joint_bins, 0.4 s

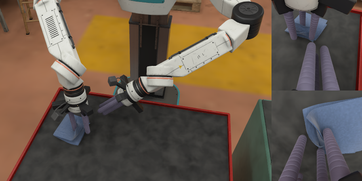R joints 103 15 57 57 -42 -74 -148, 798 -93 980, 15 9 -98, 41 -91 -3, 41. L joints 87 33 82 82 -46 -39 -23, 737 -36 1017, 24 -77 -59, -89 -42 18, 13. Torso joints 799. Camera 1327 205 1766, -68 -14 -72, -20 98 0

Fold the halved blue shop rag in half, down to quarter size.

128 128 129 128 128 127 128 91 103 129 165 128 97 107 151 29 127
